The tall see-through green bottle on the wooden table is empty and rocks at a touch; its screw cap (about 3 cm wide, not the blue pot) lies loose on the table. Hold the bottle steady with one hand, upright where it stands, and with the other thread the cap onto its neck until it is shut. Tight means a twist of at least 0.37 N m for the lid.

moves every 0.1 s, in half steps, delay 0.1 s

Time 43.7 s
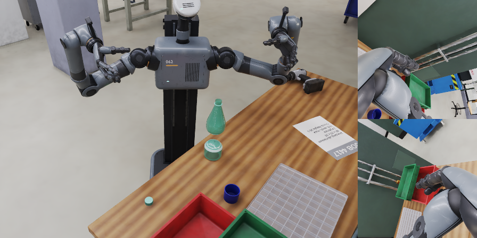C537 R446627501597509476475544414096t517487622i529606624m506607625r482607621e388693567 L592619507435502424429462559096t517513622i529394624m506393625r482393621e631687589

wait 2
Rr501490501
Rr504458495
Rr505437468
Rr504448448
Rr501476454
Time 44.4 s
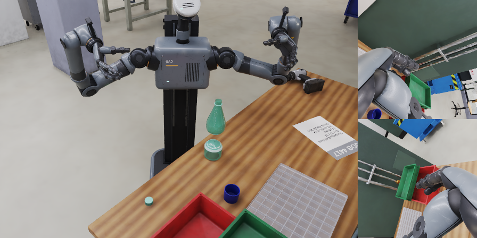C537 R446627501597509476475544414096t517487622i529606624m506607625r486564614e388693567 L592619506435502424429462559096t517513622i529394624m506393625r482393621e631687589

hold
Rr500500492
hold
hold
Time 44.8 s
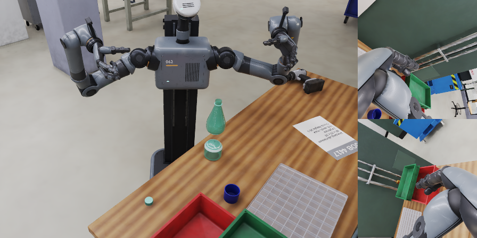C537 R446627501597509476475544414096t517487622i529606624m506607625r487540568e388693567 L592619506435502424429462559096t517513622i529394624m506393625r482393621e631687589

R506496501501496496500
R514492500500492490500e503504496
R520486499499488482500e505506497
R526480500500484476500e507508493
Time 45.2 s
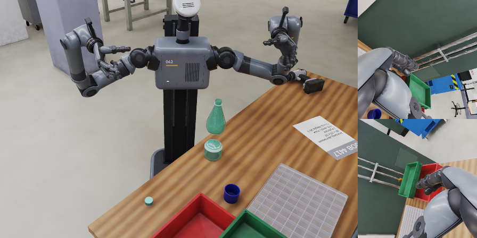C537 R448626501598506479479544413096t517487622i529606623m506607625r487540567e388693567 L592619507435502424429462559096t517513622i529394624m506393625r482393621e631687589

R530472503501480468500e510510491
R530464503503478460500e512514490
R527458498506474452500e514518486
R521452493510472443500e517518485
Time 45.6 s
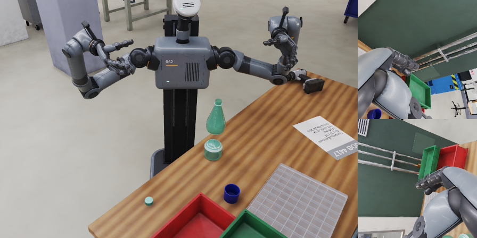C537 R454619502598482494503547412096t517487622i529606623m506607625r487540567e390695565 L592619507435502424429462559096t517513622i529394624m506393625r482393621e631687589

R511446486515472436500e519522485
R498444475522472429500e521522483
R483450459529474422500e525524482
R468462434540474417500e527526482
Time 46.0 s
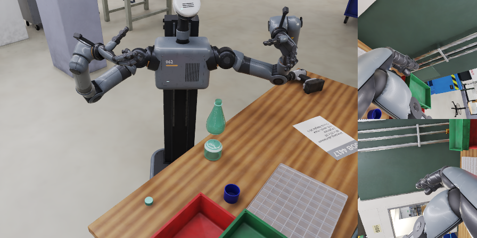C537 R456606499578439508544545423096t517487622i529606623m506607625r487540567e394699561 L592619506435502424429462559096t517513622i529394624m506393625r482393621e631687589

R461482408548476417500e530526481
R457508379559478415500e534526479
R461546356571480416500e534526481
R475590336583482418500e536526482
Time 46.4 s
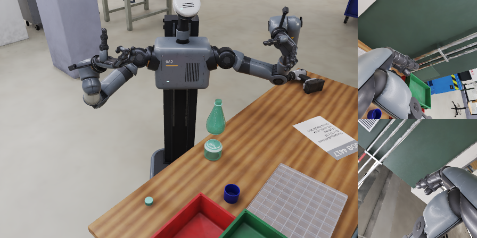C537 R446600479527404489581528448096t517487622i529606623m506607625r487540567e401704557 L592619506435502424429462559096t517513622i529394623m506393625r482393621e631687589

R500636330592484424500e537526482
R529676337600484434500
R560694360600486446500e540516476
R581678392592492459500e546508467
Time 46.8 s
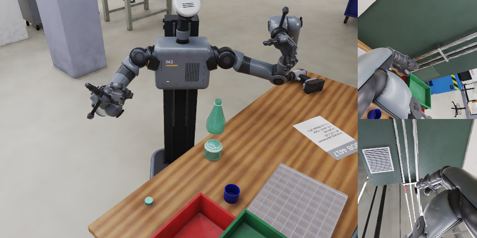C537 R444629440482431430596503471096t517487622i529606623m506607625r487540567e409709552 L592619506435502424429462559096t517513622i529394624m506393625r482393621e631687589

R602658424588494472500e547496459
R613644454584494484500e546486457
R622638484582490493500e545482459
R626634509581486501500e547480461
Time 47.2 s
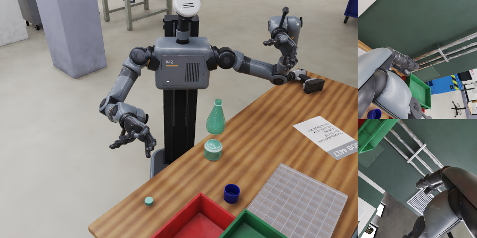C537 R465668421476493403597498476096t517487622i529606623m506607625r487540567e420710544 L593619506435502424429462559096t517513622i529394623m506393625r482393621e631687589

R615626527578486505500e545476463
R573620526581494501500e537466462
R510602512581508491500e522458465
R467578503578516483500e511452469
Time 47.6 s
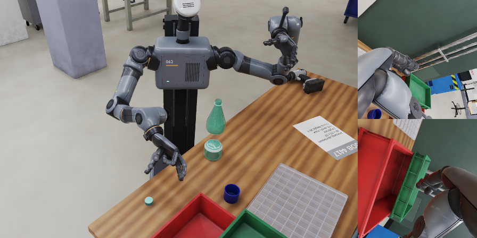C537 R488699425483550415599510486096t517487622i529606623m506607625r487540567e429705536 L593619507435502424429462559096t517513622i529394624m506393625r482393621e631687589

R455556505573520478500e509452473
R463536514564518478500e506454477
R474522522556516481500e503458480
R480510523550514482500e505462485
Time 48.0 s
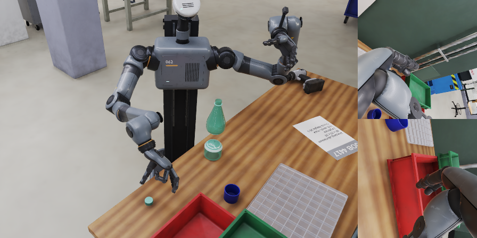C537 R481714429485589456597505478096t517487622i529606623m506607625r487540567e431695530 L592619506435502424429462559096t517513622i529394624m506393625r482393621e631687589

R484500522541512483500e506468487
R487494520535508486500e506472491
R491494519528506488500e503478492
R495494515520506491500e499484494
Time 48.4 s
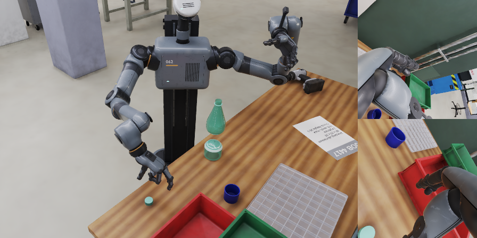C537 R478715435495599489596502471096t517487622i529606623m506607625r487540567e432687527 L592619506435502424429462559096t517513622i529394624m506393625r482393621e631687589

R498494510513504494500
R497496506507500497500
R498500502502500498500
hold
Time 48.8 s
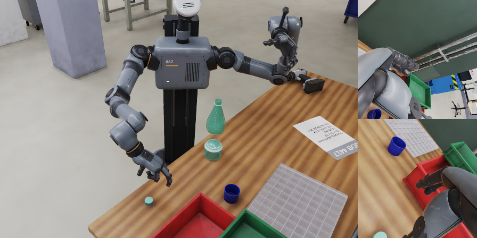C537 R477714438500600500595500468096t517487622i529606623m506607625r487540567e432685526 L593619507435502424429462559096t517513622i529394624m506393625r482393621e631687589

hold
R498514502t500501500i500499500m500499500 L491524503499510492500
R494528501t500506502i499494501m500493500 L485550504498518486500
R490538500t500512502i499489501m500488500 L481566503497524481500
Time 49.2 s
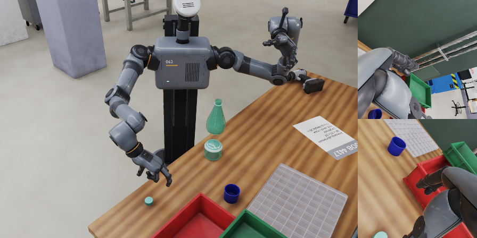C537 R477715438500600500595500468096t517487622i529606624m506607625r487540567e432686526 L592621507433504426430464561096t517513622i529394623m506393625r482393621e631689589

R488542500t500514501i499486501m500488500 L477576502498528477500
R489546502t500511500i499488500m500488500 L475578504498528477500
R489546502t500509499i499488500m500488500 L475578506498528477500
R489546502t500507500i500501500m500493500 L475578506498530475500
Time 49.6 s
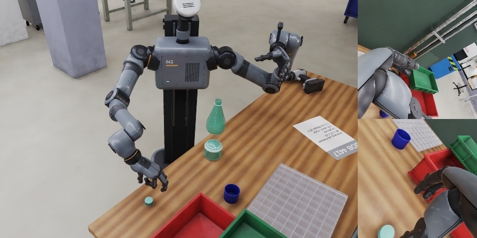C537 R475724438500600500595500468073t517502624i528590625m506593625r487540567e431690528 L587637508422514440438476575096t517513622i529394623m506393625r482393621e625704593

R491546503t500512500i500495500m500495500r500501499 L477578504498530475500
R494546501t500503500i500498500r500501500 L475578504498528477500
R494546501t500502500m500496500 L475578504498528477500
R494546499t500506500i500497500m500496500 L475578504498528475500e473534516
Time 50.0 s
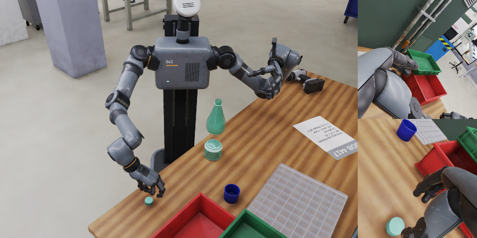C537 R473735439500600500595500468056t517512624i527584625m506585625r487540566e431693529 L581655510414528457453488587096t517513622i529394623m506393625r482393621e618715598

R494546501t501520497i499491499m500491498r500500497 L475576504498528475500
R498542502t500502500i500499500m500498500r500499500 L475576504498528477500
R500536500t500493500i500501500m500502500 L475572504497528479500
R500528500t499488501r500500502 L479560505499522482500
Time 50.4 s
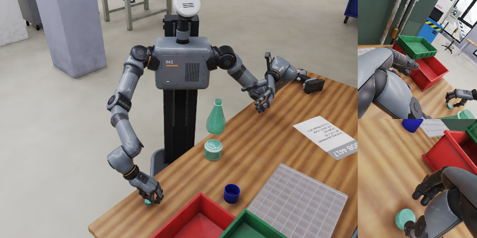C537 R472745439500600500595500468038t518523623i526578624m506578624r487540565e433696530 L575672511413543475471497596096t517513622i529394623m506393625r482393621e613721602

R498522500 L485544504500516486500
R500512500 L491524503499508492500
hold
L500498500500500500500
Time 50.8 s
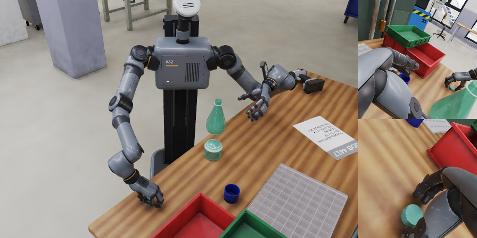C537 R472750439500600500595500468053t517512624i527582625m506582624r487540567e434697530 L572682512415551485483500599096t517513622i529394623m506393625r482393621e611723604

hold
Rt500504500i500497500m500498500 L498502500
R498500502t500506500i500495500m500495500 L478510500
R496500501 L455520503
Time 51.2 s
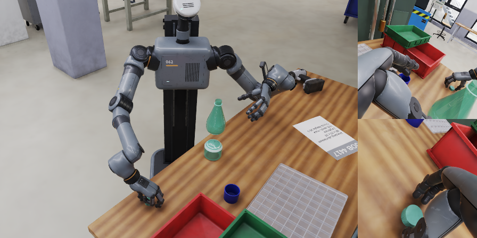C537 R472750439500600500595500468053t517512624i527581625m506581624r487540567e434697530 L571683512415551486483500599096t517513622i529394623m506393625r482393621e611723604

Rt500505500i500495500m500495500 L441526502
Rt500504500i500495500m500496500 L437532500e477516506
Ri500495500m500496500 L438536496
Rt500504500i500495500m500496500 L438536494
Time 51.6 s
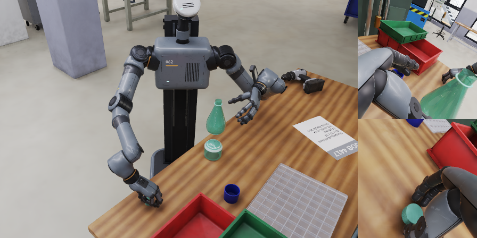C537 R471750439500600500595500468040t517519624i526575625m506575624r487540567e434697530 L560688512415551485483500599096t517513622i529394623m506393625r482393621e607726606

Rt500504500i500495500m500496500 L442534494
Rt500504500i500495500m500496500 L446532493
Rt500504500i500495500m500496500 L457526493500500498500
Rt500499500i500499500m500496500 L468520495
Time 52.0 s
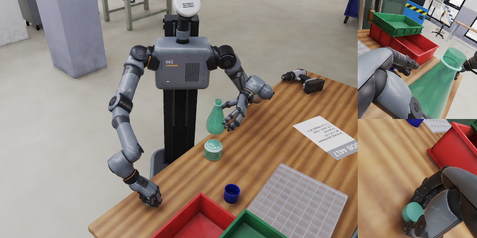C537 R472750439500600500595500468031t517522624i526569625m506570624r487540567e434697530 L547695511415551485483500599096t517513622i529394623m506393625r482393621e604728607

Rt500499500m500496501 L484510499
Rm500496501 L496504501
Rm500495500
Rt500502500i500499500m500499500 Lt500498501i500502501m500503500r500503500
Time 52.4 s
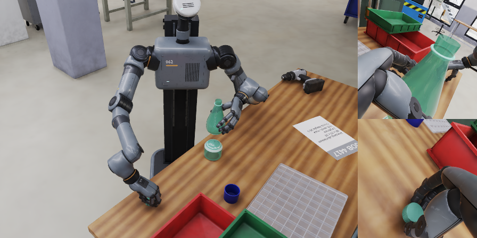C537 R472750439500600500595500468029t517521624i525568625m506566625r487540567e434697530 L542698510416552485483500599096t517513622i529394623m506393625r482393621e603729607

Rt501515497i499493498m500495497r500500498 Lt500496501i500504501m500505500r500505500
Rt502523494i499490497m500492496r500500497 Lm500505500r500505500
Rt502523494i499489497m500490496 Lt500496501i499505501m500505500r500505500
Rt503525493i499487497m500489496r500500497 Lt500492501i499506500m500505500r500505500
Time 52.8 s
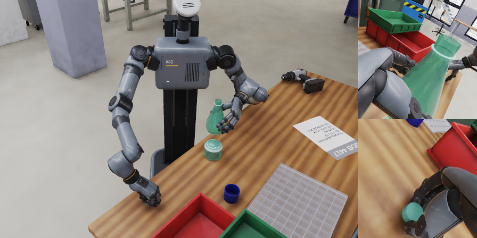C537 R472750439500600500595500468025t517524623i525567624m506564624r487540565e434697530 L542698510416552485483500599095t517509623i529398625m506397625r482398621e603729607

Rt503528491i499485496m500487495r500500497 Lm500505500r500505500
Rm500487494r500500497 Li500504500m500505500r500505500
Ri499485495r500500497 Lt500497500i500505500m500505500r500505500
Rr500500497 Lt500497500m500505500r500505500
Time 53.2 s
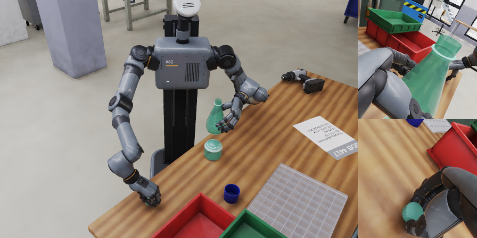C537 R472750439500600500595500468024t516525623i525567625m506564624r487540562e434697530 L542698510416552485483500599081t517501624i528404625m506403624r483404621e603729607

Lt500497500i500504500m500505500r500505500
Rr500501497 Lt500501500i500504500m500499500r500505500
Li500505500m500499500r500505500
R500496500 Lr500501500
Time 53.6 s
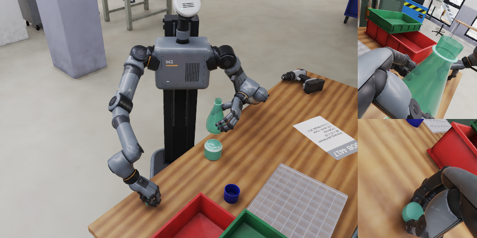C537 R472750439500600500595500468024t516525623i525567625m506564624r487541558e434697530 L542698510416552485483500599076t517500624i528410625m506406624r484410621e603729607

R500480502m500488495r500501499 Li500504500r500499500
R502458502 Lt499500500i500505500
R505436507500494500500
R510418512500488500500 Li500505500
